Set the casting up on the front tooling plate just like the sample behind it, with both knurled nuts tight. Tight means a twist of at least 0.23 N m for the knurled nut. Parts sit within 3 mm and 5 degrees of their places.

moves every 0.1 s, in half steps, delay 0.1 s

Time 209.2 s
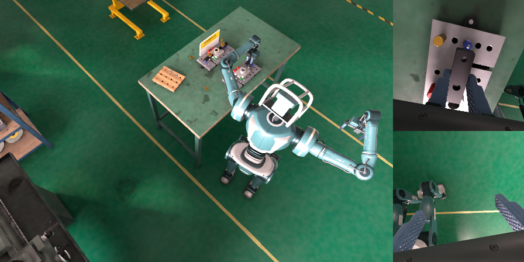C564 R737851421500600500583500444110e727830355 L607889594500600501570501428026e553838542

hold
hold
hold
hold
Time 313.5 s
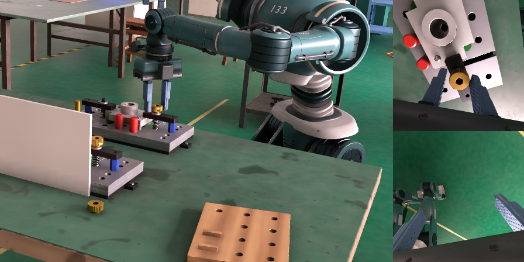C519 R473571750500600500455500590110e514551803 L485616618500600500577500564037e544564571

L500500500500394500500
L500500500500394500500
L502500499500392500500
L500500500500392500500
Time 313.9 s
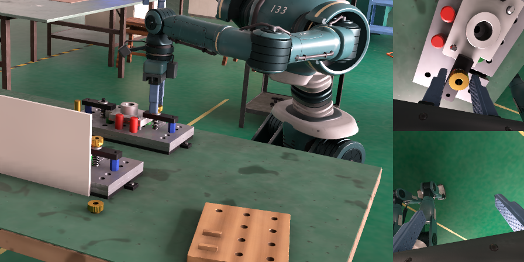C519 R473571750500600500455500590110e514551803 L485616618500600500510500600037e544564571

L500500500500394500500
L500500500500392500500
L500500500500392500500e500492500
L500500500500392500500
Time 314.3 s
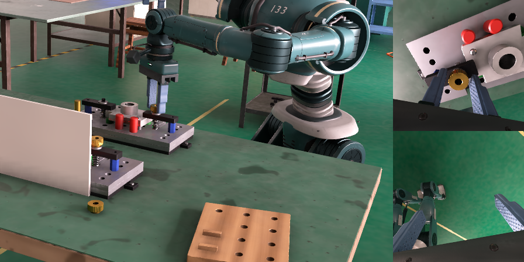C519 R473571750500600500455500590110e514551803 L485616618500600500437500578037e544564571

L500500500500392500500
L500502500500408500463
L500500500500478500500
L501500502500554500500
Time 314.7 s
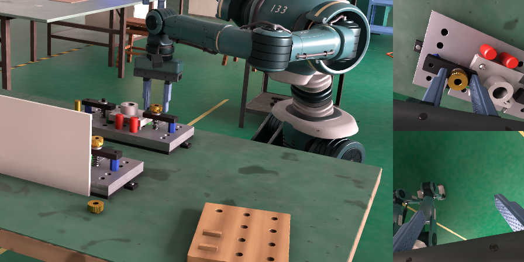C519 R473571750500600500455500590110e514551803 L485616618500600500402500521033e544563571

L500500500500594500500
L500500500500604500500
L500498500500604500500
L500498500500602500500
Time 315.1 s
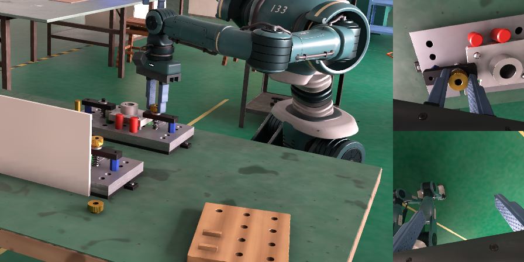C519 R473571750500600500455500590110e514551803 L485616618500600500435500576029e544563571

L502498499499602498500
L502500499500604500500
L502500499498604501500
L501500497498604501500
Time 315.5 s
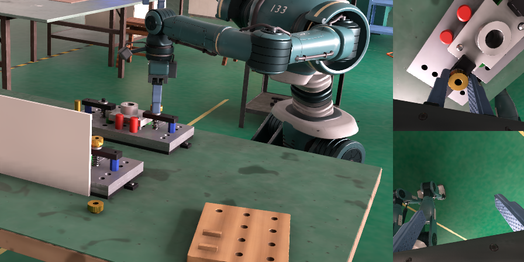C519 R473571750500600500455500590110e514551803 L485616618500600501504500600029e544564571

L501500497500602500500
L501500497500602500500
L501500497498604501500
L501500497498602501500e502492499
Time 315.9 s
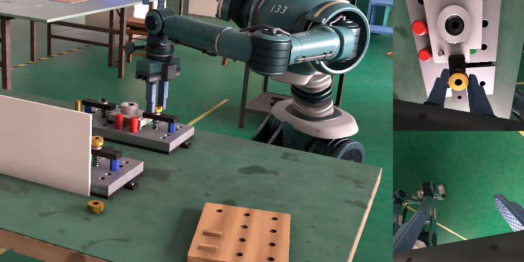C519 R473571750500600500455500590110e514551803 L485616618500600501570500571029e544565571

L501498497500602500500
L499498498500596500500
L499498498500564500500
hold
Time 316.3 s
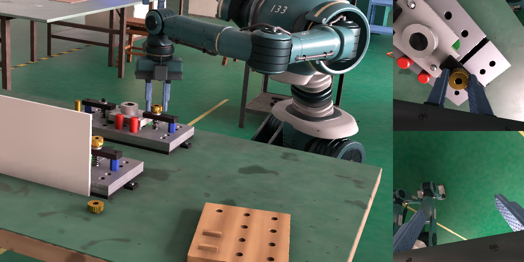C519 R473571750500600500455500590110e514551803 L485616618500600501599500510029e544564571

L500498500500506500500
hold
L500498500500508500500
L500498500500540500500
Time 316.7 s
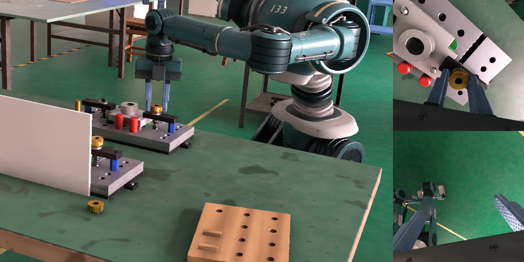C519 R473571750500600500455500590110e514551803 L485616618500600501600500505029e544564571

L500500500500576500500
L500500500500594500500
L500500500500598500500
L500498500500586500500
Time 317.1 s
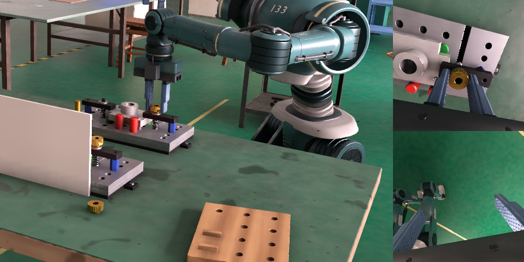C519 R473571750500600500455500590110e514551803 L485616618500600501589500454029e544564571

L500498500500570500500
L500498500500544500500
hold
hold
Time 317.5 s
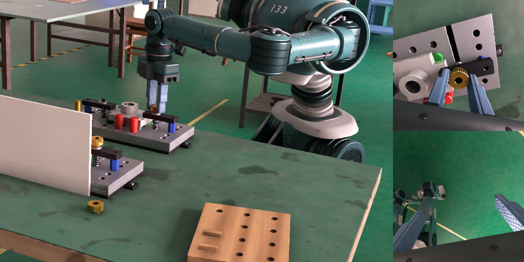C519 R473571750500600500455500590110e514551803 L485616618500600501563500423029e544565571

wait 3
L503498501
L503496501
hold
hold
Re507490501 L500500500500500500500
hold
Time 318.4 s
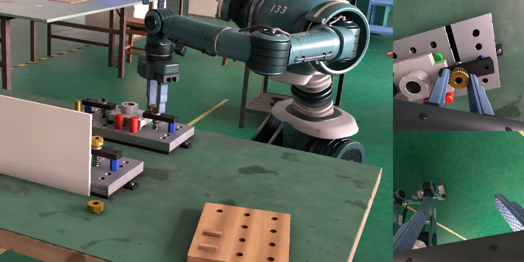C519 R472571750500600500455500590110e514551803 L485616618500600501563500422029e544565571

hold
hold
L500500500500500500517
hold
hold
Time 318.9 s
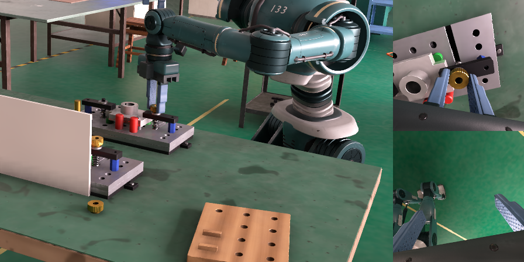C519 R473571750500600500455500590110e514550803 L485616618500600501563500422031e544565571

hold
L502490499500498500500
L506470494500494500500
L511456483500482500500
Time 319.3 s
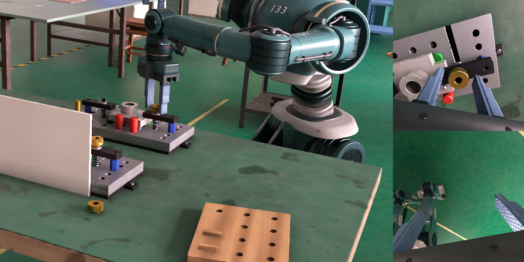C519 R473571750500600500455500590110e514550803 L485615618500600501563500423046e544564571

L518464466500460500500
L526480452500442500500
L530496446500434500500
L532506445500432500500
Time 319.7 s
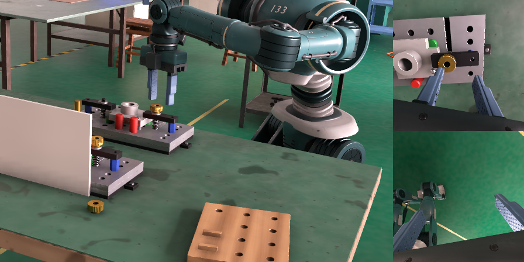C519 R473571750500600500455500590110e514550803 L489608611500600500581500441046e549561567

L529510448500432500500
L531510447500432500500
L531508447500432500500
L531508447500432500500
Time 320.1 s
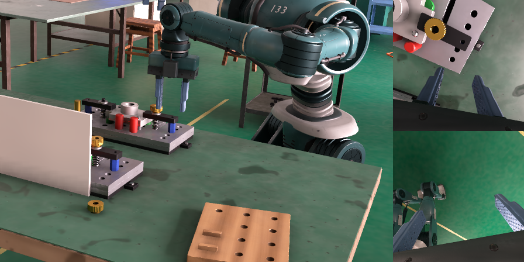C519 R473571750500600500455500590110e514550803 L495610600499600500599501488046e559562561

L531506447500432500500
L529506448499434498500
L530506446499432498500e546496484
L532506445500432500500
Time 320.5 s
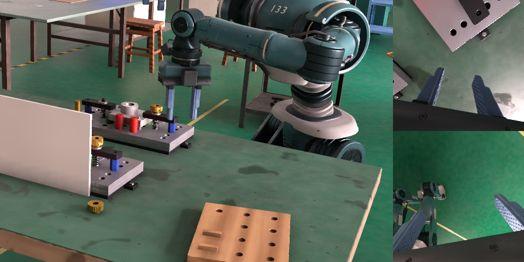C519 R473571750500600500455500590110e514550803 L502611589499600500593501536046e569563557

L530506446500432500500
L528510446500434500500
L528510446500434500500
L528506451500438500500
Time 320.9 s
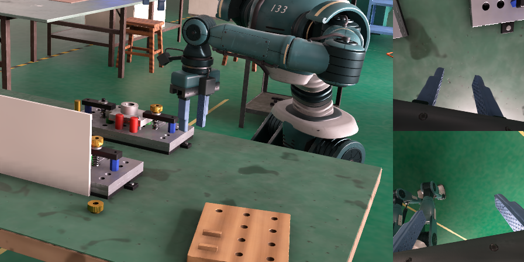C519 R473571750500600500455500590110e515550803 L508613577499600500565500576046e579564554

L522504461500452500500
L514504475500468500500
L507502487500484500500
L503500496
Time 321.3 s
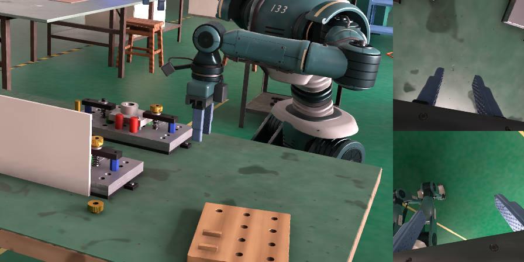C519 R473571750500600500455500590110e515550803 L513614569499600500533500594046e586564553

hold
hold
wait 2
L498502501
hold
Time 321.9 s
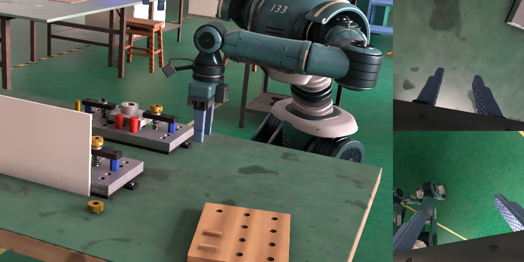C519 R473571750500600500455500590110e515550803 L513614568499600500531500595046e586564553

hold
hold
B502499497
B510495485
B522489467
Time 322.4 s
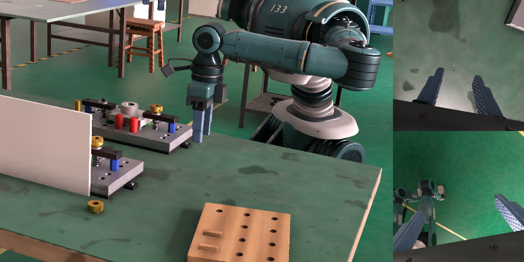C519 R473571750500600500456500590110e515550803 L511614569499600500532500595046e585565553

B534484451
B541480441
B542479439
B538480444
